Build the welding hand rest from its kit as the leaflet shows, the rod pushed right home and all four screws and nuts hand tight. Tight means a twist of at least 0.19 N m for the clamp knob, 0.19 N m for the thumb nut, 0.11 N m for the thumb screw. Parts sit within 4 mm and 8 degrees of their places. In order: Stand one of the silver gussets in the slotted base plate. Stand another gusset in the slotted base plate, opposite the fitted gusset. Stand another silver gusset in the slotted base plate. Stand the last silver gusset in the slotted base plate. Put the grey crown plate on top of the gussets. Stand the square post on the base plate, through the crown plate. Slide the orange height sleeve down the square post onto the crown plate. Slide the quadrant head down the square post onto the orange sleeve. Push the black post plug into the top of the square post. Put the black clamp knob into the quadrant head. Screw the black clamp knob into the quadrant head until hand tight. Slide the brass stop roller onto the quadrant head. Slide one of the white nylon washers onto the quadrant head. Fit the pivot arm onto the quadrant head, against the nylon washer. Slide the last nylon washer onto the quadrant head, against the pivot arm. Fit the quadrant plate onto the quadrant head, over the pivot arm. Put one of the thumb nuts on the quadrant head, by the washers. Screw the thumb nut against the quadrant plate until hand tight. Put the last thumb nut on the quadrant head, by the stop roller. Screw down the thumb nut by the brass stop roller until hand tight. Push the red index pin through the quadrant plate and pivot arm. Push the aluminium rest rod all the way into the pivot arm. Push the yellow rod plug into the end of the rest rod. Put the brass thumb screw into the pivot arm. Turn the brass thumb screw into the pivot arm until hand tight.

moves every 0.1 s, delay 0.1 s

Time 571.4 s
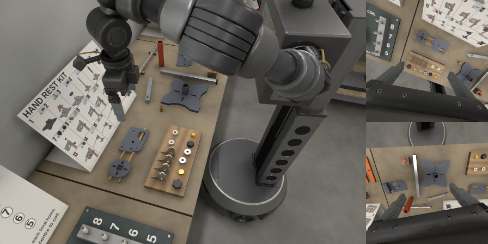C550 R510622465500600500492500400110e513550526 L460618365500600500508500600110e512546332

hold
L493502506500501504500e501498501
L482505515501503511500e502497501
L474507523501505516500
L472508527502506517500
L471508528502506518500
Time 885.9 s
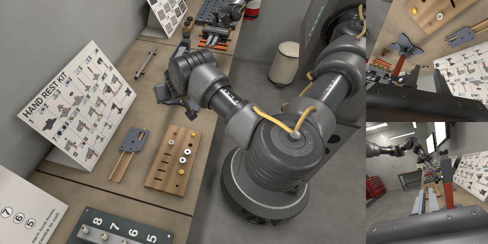C550 R525636467467500405405499533010e593611572 L487636390478580556408501462036e539580301

L503521489499481500500
L503520491499482499500
L503520494499483499500
L502520496499484499500
L502520496499484499500e495504505
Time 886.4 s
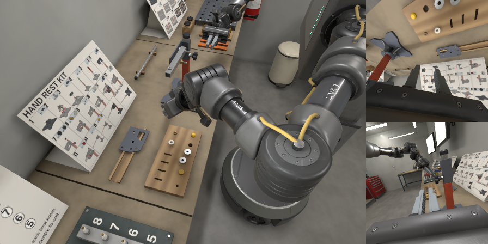C550 R525636467467500405405499533010e593611572 L488646385463581545424501435036e542583299

L502519496499484499500
L503519496499484499500
L503520495499484499500
L502520495499484499500
L502520496499484499500
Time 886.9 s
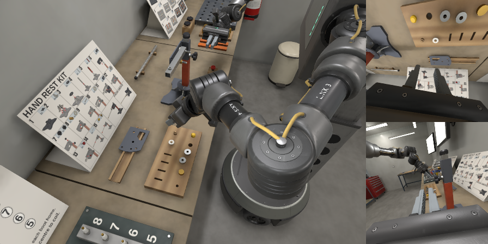C550 R525636467467500405405499533010e593610572 L489656383454583532444501417036e539586302

L503519497499484499500
L503518496499483499500
L503518496499483499500
L502520497499484499500
L500521498499485499500
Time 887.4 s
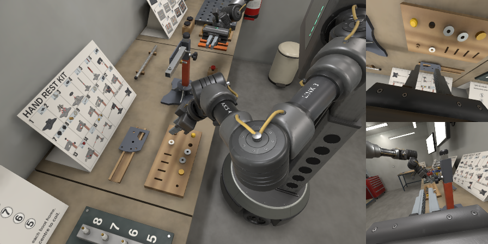C550 R525636467467500405405499533010e593610572 L491665381448584518469501405036e533591308

L499521498499485499500
L500521499500486499500e484509522
L501521499500486499500
L501520499500486499500
L500512500499491500500
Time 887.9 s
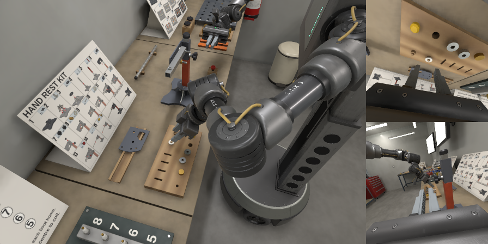C550 R525636467467500405405499533010e593611573 L491676380447585504493501400036e526596318

L501506500499496500500
hold
hold
hold
L497504501500500500496
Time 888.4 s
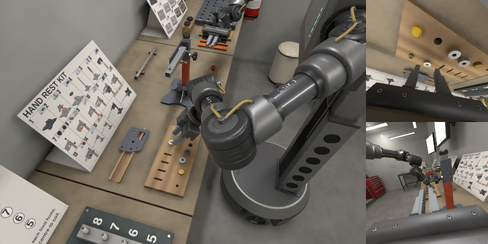C550 R525636467467500405405499533010e593611573 L491679380447585499502500400036e523599322

L494509501
L492513500
L492513499
L493512499
L494509500
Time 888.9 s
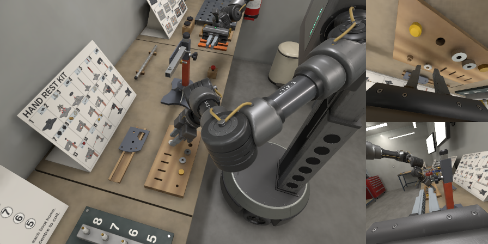C550 R525636467467500405405499533010e593611573 L488683380447585499502500400032e524601322

hold
L499502501
hold
L500500500
hold
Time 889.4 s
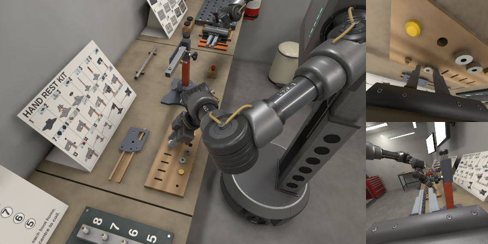C550 R525636467467500405405499533010e593611573 L487686380447585499502500400032e524602322

L500499500500500500494
hold
L500500500
hold
L500500499500500500495
hold
L500500500500500500495
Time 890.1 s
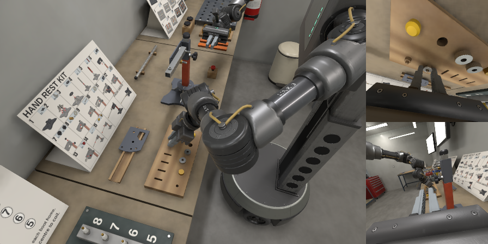C550 R525636467467500405405499533010e593611573 L487686380447585499502500400021e524602321

hold
L500500500500500500495
hold
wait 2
Re500498499 L501499500e500498500
R500501500 L501496500
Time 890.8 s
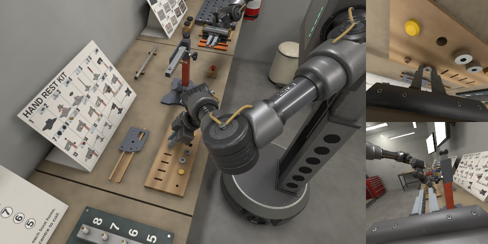C550 R525636467467500405405499533010e593611573 L486686380447585499502500400020e524602321

Re500496497 L500492501e500492500
Re500494497 L500488500e500488500
Re500491496 L500483500e500483500
Re500491495 L501481500e500481500
Re500490494 L500479500e500479500
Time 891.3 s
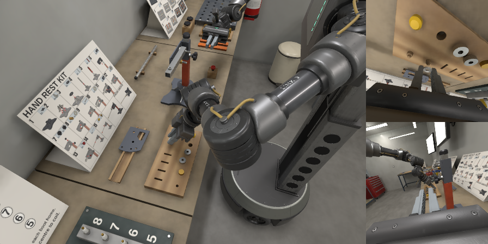C550 R525636467467500405405499533010e593609571 L487680380447585499502500400020e524597321

Re500490494 L500479500e500478500
Re500490494 L500479500e500479500
Re500490494 L500480500e500480500
R500499501e500491494 L500481500e500482500
Re500492495 L500485500e500485500
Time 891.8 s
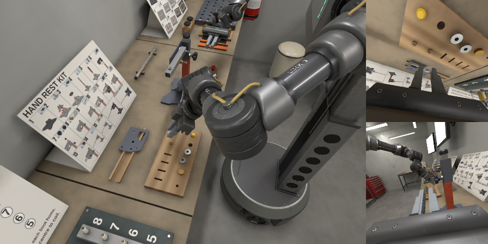C550 R525636467468500405405499532010e593604568 L487670380447585499502500400020e525587321

Re500494496 L500489500e500489500
L500493500
hold
L500499500
hold
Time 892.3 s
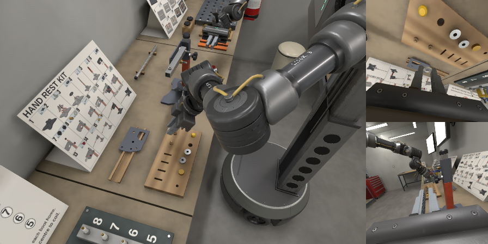C550 R525637467468500405405499532010e593601567 L487666380447585499502500400020e525583321

hold
L502498501506495498500
L504497502513490497500
L505497503517488496500
L506497503517488496500
L506496504517488495500
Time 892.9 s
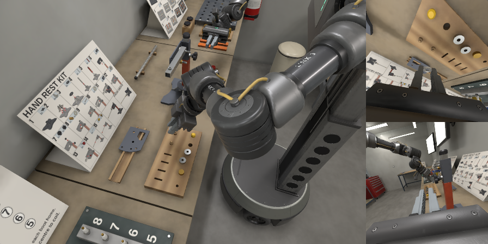C550 R525636467467500405405499533010e593601567 L488666381450586505512513402020e527582317

L506496505516487494500
R500500500 L505496505515488494500
L505495505515488495500
L505495505515488494500
L506495506515488494500
